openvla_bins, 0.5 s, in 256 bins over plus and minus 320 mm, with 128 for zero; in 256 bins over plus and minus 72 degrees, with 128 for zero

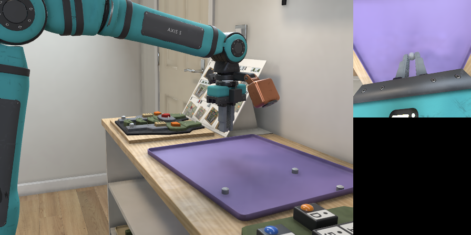R 142 27 1050, 1 98 20, 80 -12 58, 15. Base. Camera 333, 0 -98 -21

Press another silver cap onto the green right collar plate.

116 117 180 128 129 128 16 128 128 128
